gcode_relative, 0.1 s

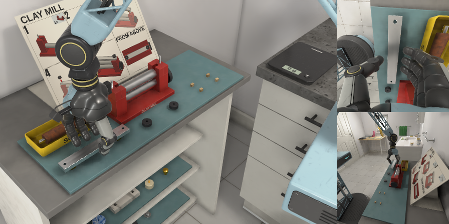R 654 242 58, 0 0 -100, 99 -17 0, 48, tips 0 -37 176, 30 35 178, 0 34 178, -30 35 178. Camera 101 723 736, 44 -64 -63, -82 -57 1

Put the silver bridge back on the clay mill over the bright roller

G91 G1 X0.0 Y-0.6 Z-2.3 A0.0 B0.0 C0.0 S48.0
